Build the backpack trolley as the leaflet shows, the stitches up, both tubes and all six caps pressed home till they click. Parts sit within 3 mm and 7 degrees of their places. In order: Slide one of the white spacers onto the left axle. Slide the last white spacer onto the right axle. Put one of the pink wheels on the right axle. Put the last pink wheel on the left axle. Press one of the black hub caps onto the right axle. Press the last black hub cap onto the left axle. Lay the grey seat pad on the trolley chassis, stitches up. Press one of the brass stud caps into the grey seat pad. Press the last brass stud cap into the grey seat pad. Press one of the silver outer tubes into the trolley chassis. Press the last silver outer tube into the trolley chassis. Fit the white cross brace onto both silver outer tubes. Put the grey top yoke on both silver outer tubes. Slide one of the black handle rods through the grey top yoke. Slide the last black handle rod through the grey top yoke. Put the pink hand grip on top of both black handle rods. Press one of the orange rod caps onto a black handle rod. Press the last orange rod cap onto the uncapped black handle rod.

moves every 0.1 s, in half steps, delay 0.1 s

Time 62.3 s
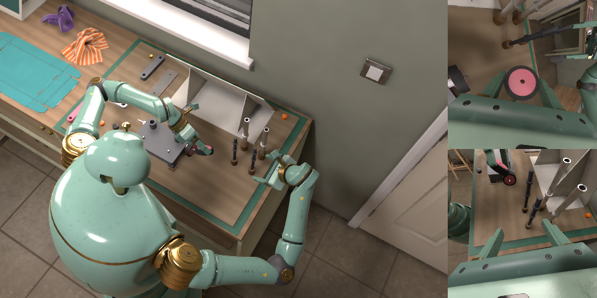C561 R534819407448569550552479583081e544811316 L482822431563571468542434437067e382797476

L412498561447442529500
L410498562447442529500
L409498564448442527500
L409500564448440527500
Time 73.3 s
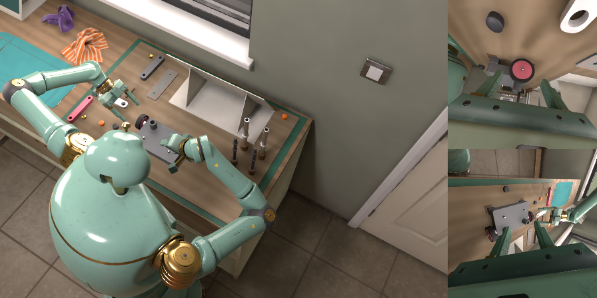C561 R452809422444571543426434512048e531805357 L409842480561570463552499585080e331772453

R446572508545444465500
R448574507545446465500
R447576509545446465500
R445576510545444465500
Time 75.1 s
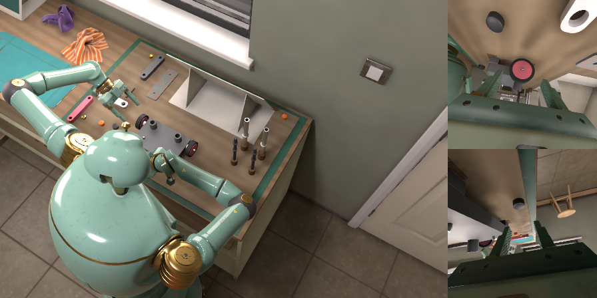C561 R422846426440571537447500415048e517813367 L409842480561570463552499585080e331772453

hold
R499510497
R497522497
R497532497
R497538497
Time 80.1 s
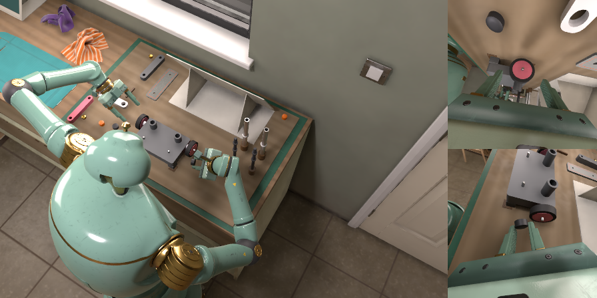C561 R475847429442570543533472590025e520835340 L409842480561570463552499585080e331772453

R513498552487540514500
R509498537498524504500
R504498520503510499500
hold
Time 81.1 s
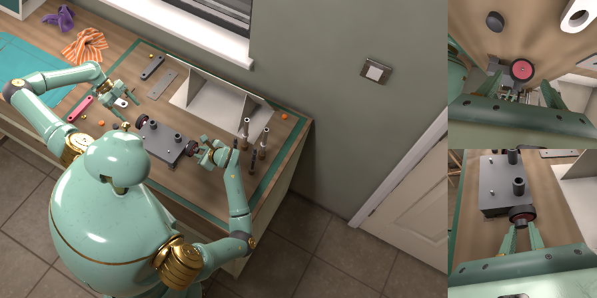C561 R477846437447569550552480583025e517835344 L409842480561570463552499585080e331772453

R502516505
R503528508
R502534510
R497528512
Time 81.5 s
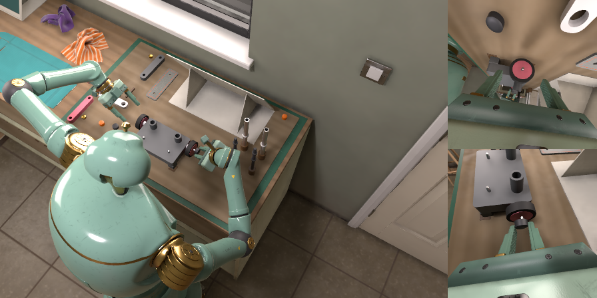C561 R477851439447569549552480583025e516836344 L409842480561570463552499585080e331772453

R492516512501500498500
R491506509 L498498499
R492502507
R491500505
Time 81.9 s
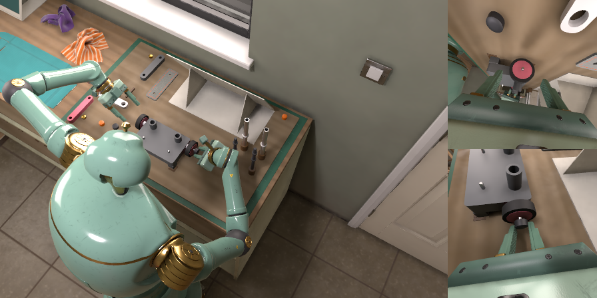C561 R476854441447569549552480583025e513837345 L408842480561570463552499585080e331772453

hold
hold
hold
R497502501
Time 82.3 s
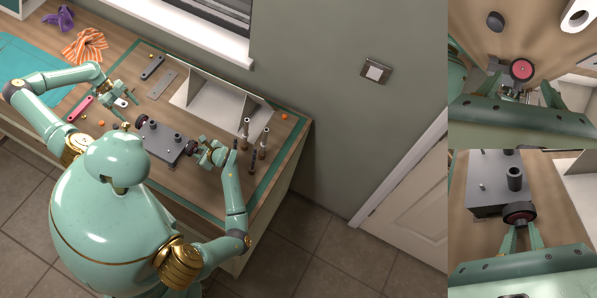C561 R475854441447569550552480583025e513837345 L408842480561570463552499585080e331772453

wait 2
R497502501
R497502503
R494504504
R491504505
R491504505
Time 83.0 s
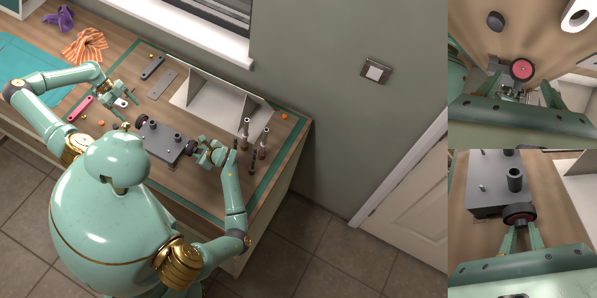C561 R475854442447569550552480583025e513837346 L409842480561570463552499585080e331772453

R490506507
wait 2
R497506503
R499504502498502499500
R503504499
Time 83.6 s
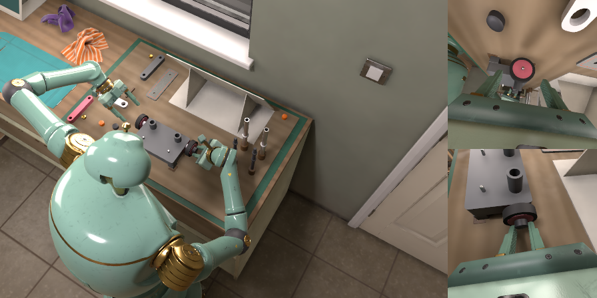C561 R475854442447569550551480583025e513837346 L409842480561570463552499585080e331772453

R505502498
hold
hold
hold
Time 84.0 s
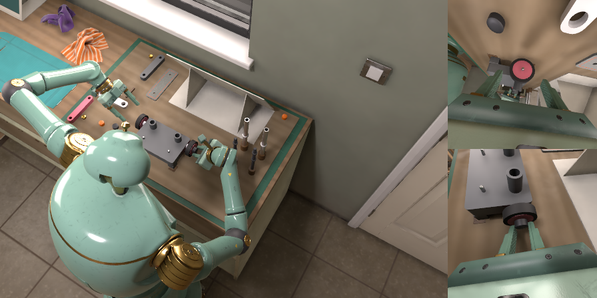C561 R475854442447569549552480583025e513837346 L408842480561570463552499585080e331772453

R503502497500500500514
R503502497500500500513
hold
hold
R503494497
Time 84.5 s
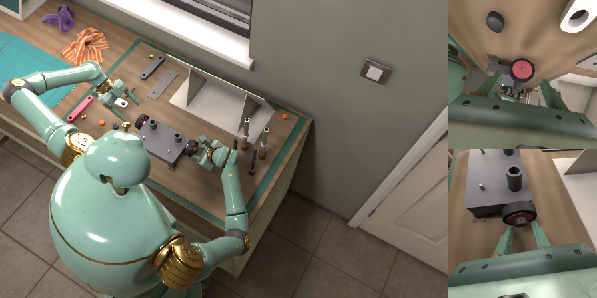C561 R475854441447569550552480583038e513837345 L409842480561570463552499585080e331772453

R508488493
R516474485
R522458477
R524442476
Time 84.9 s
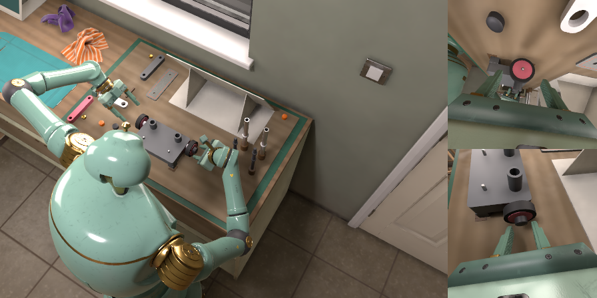C561 R478851439447569550552480583038e516836344 L408842480561570463552499585080e331772453

R517426482
R509418491
R503420497
R500436500
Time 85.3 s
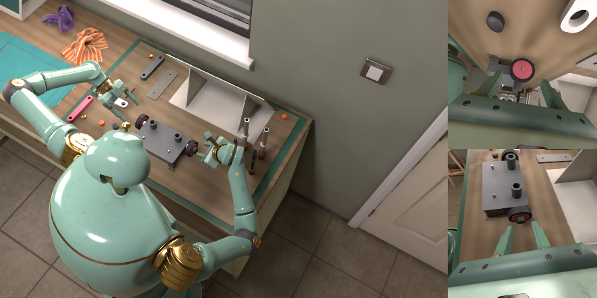C561 R481835436447569550552480583038e522829346 L408842480561570463552499585080e331772453

R500456500
R498476499
R498488499500500500500
hold
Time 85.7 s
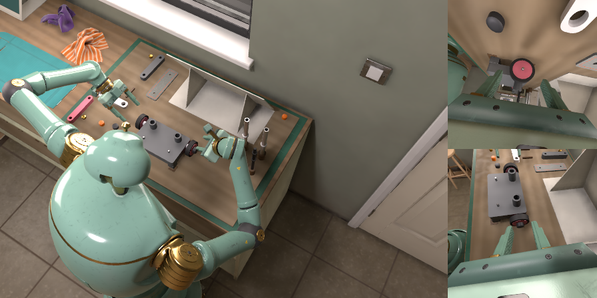C561 R481827436447569550552480583038e524826348 L408842480561570463552499585080e331772453

hold
hold
B500503503
R501500498 B501512511
B502523523
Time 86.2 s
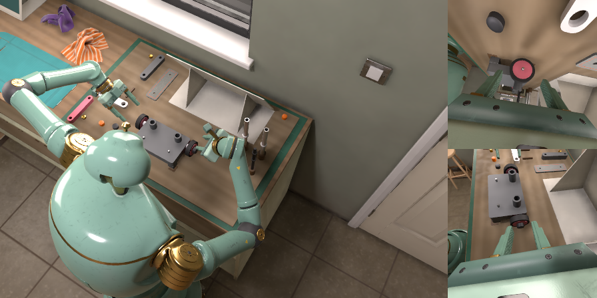C561 R480827437447569549551480583038e523826351 L407842480561570464552499586080e329772453

B503535534
B503543543
B503548547
B503550548
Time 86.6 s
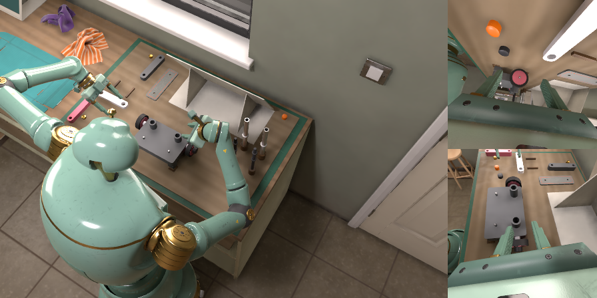C561 R460827455442569543542480588038e510826376 L383842491564570470543499590080e305772455

B504547546
B503540540
B502531531
B502520519
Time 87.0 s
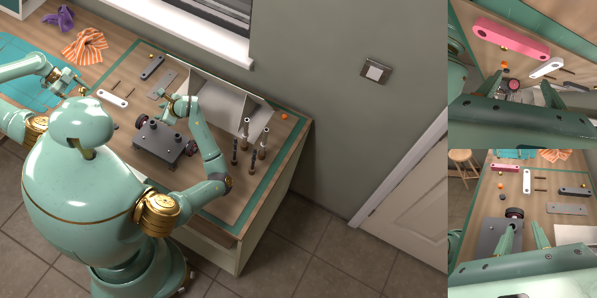C561 R433827474437569536531480593038e494826400 L352842500568570478531500595080e282772455

hold
hold
hold
hold
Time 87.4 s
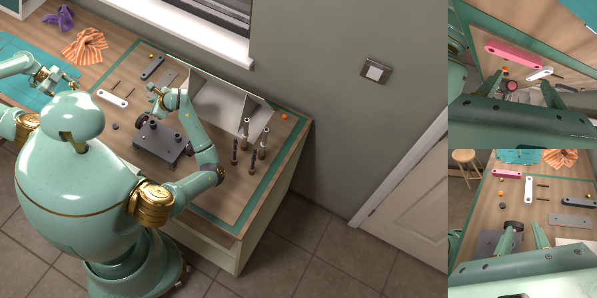C561 R428827477436569534529480594038e492826403 L347842501568570480529499596080e279772455

hold
hold
hold
hold
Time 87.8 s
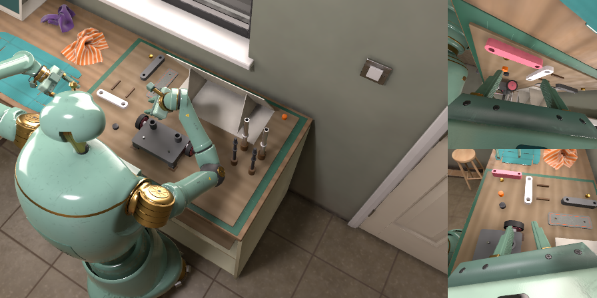C561 R428827477436569534529480594038e492826403 L347842501568570480529499596080e279772455

hold
L506500492495506502468
L514500484489510506500
L524500480480504511500
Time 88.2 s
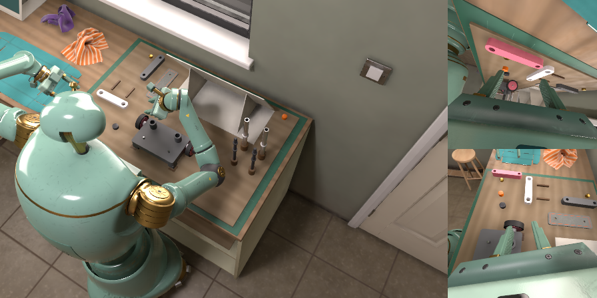C561 R428827477436569535529480594038e492826403 L348842500567570476531502595048e280773456

L530498478468494516500
L535498476460474521500
L537500477453454525500
L538500476453444527500
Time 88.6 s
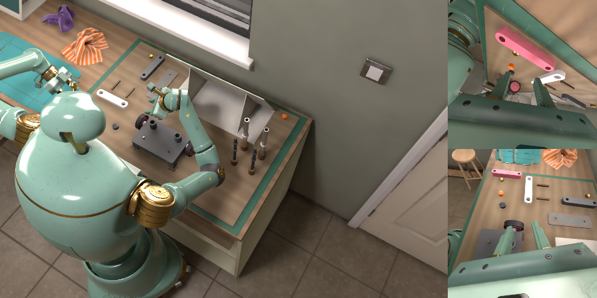C561 R428827477436569534529480594038e492826403 L354842495562571466519528594048e282775460

L535500476453442527500
L535500476451442526500
L535498476451442526500
L535498476451444526500
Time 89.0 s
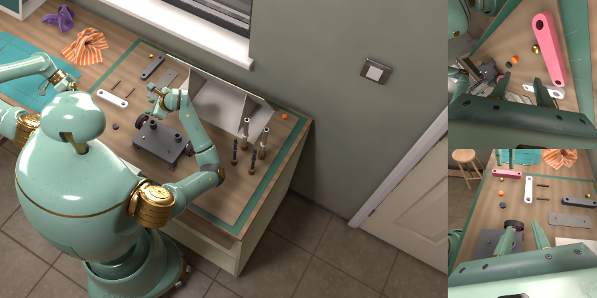C561 R428827477436569534529480594038e492826403 L362842491562571467474559577048e283776461

L537498477453444527500
L537500477452442528500
L536500479450442528500
L536498479451442526500
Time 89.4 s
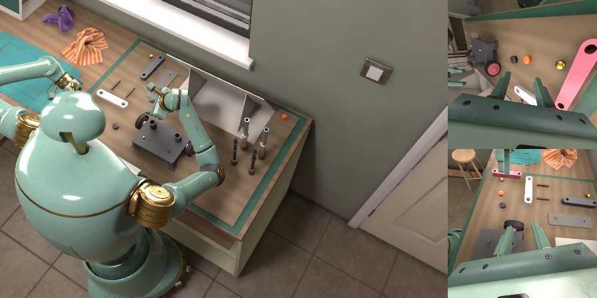C561 R428827477436569534529480594038e492826403 L370842486561572468437569535048e284778463

L535496476451442526500
L534496478453442527500
L536498479453442527500
L537498477451444526500
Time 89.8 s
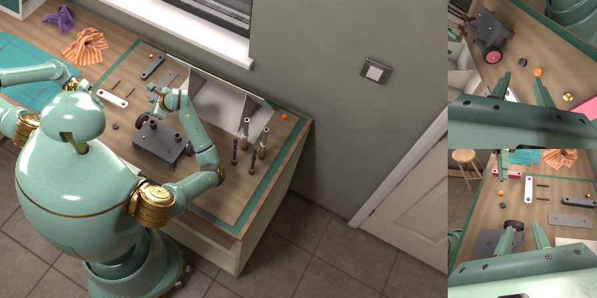C561 R428827477436569534529480594038e492826403 L377841483561572468422561487048e285780464

L537498477450442528500
L537500477450442528500
L538500480453446527500
L534506478458464525500
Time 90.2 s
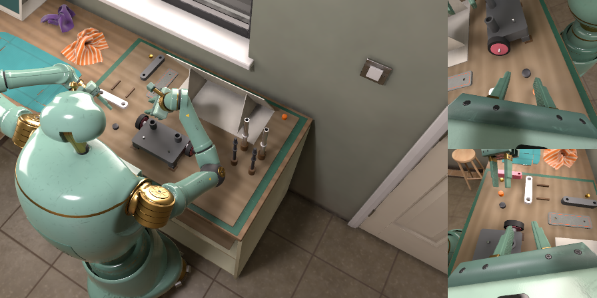C561 R428827477436569534529480594038e492826403 L386842478561572467431528433048e288785468

L528512478466482522500
L517516482475498515500e530526527
L509512486485508509500e526520521
L503506493
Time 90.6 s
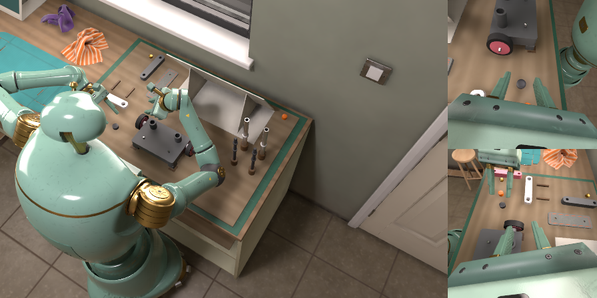C561 R428827477436569534529480594038e492826403 L391844475555572457436502423048e294791474

L500502496497504501500
hold
hold
L503510499
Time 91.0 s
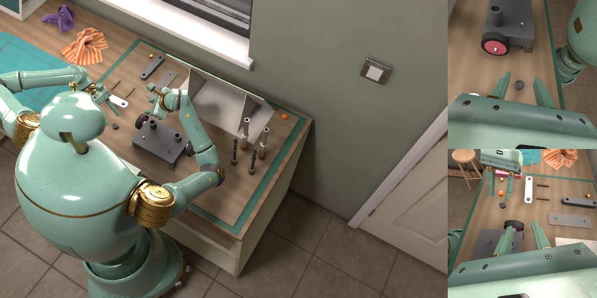C561 R428827477436569534529480594038e492826403 L391845474553571454434500425048e295792474

L502524496
L502536496
L499540497
L501538498
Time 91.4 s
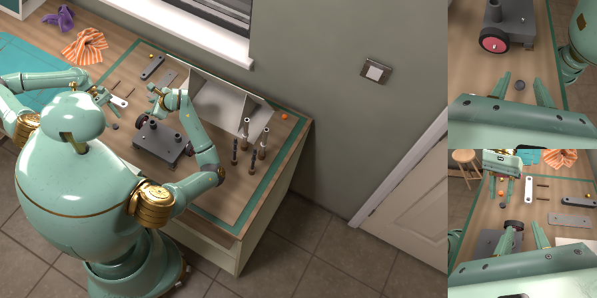C561 R428827477436569534529480594038e492826403 L392849474553571454434500425048e296794474

L500532496
L501522498
L498512499
L498506499
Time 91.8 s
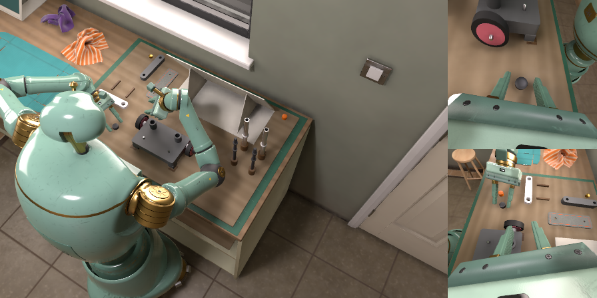C561 R428827477436569534529480594038e492826403 L392857474553571454434500425048e297797474

hold
hold
L500498500500500500460
L500498500500500500460
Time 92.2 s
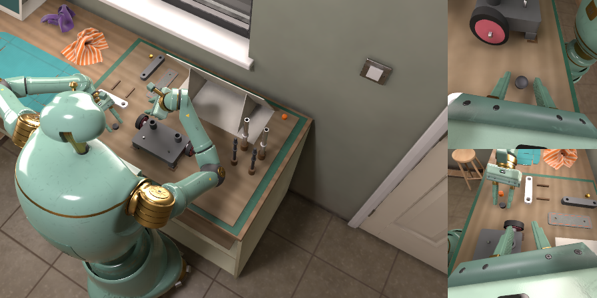C561 R428827477436569534529480594038e492826403 L392857473553571454434500425046e297797474

L500498500500500500470
hold
L501498498
L501490498
L500480500
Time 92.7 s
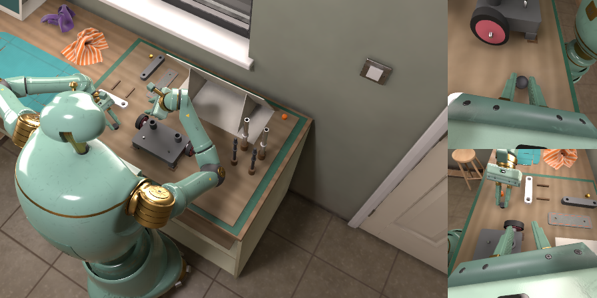C561 R428827477436569534529480594038e492826403 L392857474553571454434500425025e297797474

L500464500
L500456500
L500460500
L498472499500500500500
